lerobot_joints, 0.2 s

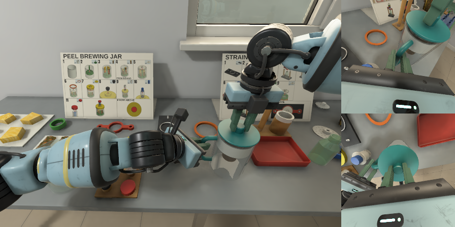R joints 142 37 -100 95 -74 91 57, 540 -189 185, 0 0 -100, -2 -100 0, 25. L joints 102 22 -81 109 -144 46 43, 542 -99 111, 50 -71 -49, -81 -58 0, 14. Torso joints 331. Base. Camera 225 0 470, 79 0 -61, 0 -100 0
{"right_j1.pos": 142.0, "right_j2.pos": 37.1, "right_j3.pos": -99.8, "right_j4.pos": 94.6, "right_j5.pos": -74.3, "right_j6.pos": 91.0, "right_j7.pos": 57.4, "right_grip.pos": 22, "left_j1.pos": 102.4, "left_j2.pos": 22.3, "left_j3.pos": -80.9, "left_j4.pos": 109.2, "left_j5.pos": -143.8, "left_j6.pos": 46.1, "left_j7.pos": 43.2, "left_grip.pos": 13, "t1.pos": 330.7, "forward.pos": 0.0, "left.pos": 0.0, "turn_left.pos": 0.0}

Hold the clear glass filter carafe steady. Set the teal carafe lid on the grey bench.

{"right_j1.pos": 142.3, "right_j2.pos": 37.0, "right_j3.pos": -99.6, "right_j4.pos": 94.4, "right_j5.pos": -74.1, "right_j6.pos": 91.3, "right_j7.pos": 57.3, "right_grip.pos": 0, "left_j1.pos": 102.4, "left_j2.pos": 22.3, "left_j3.pos": -80.9, "left_j4.pos": 109.2, "left_j5.pos": -143.8, "left_j6.pos": 46.2, "left_j7.pos": 43.2, "left_grip.pos": 0, "t1.pos": 330.7, "forward.pos": 0.0, "left.pos": -0.1, "turn_left.pos": 0.0}
